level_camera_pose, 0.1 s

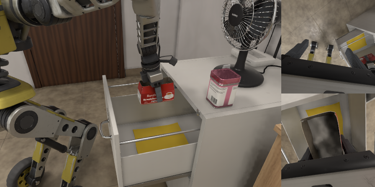R 63 446 701, 19 98 5, 25 0 -97, 65. L -221 160 1104, 0 100 0, 86 0 -52, 110. Camera 767, 0 53 85, 100 1 0
R516611425519598505525500403065 L445540526500600500586500448110

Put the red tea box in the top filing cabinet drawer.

R516621425520598505525500403061
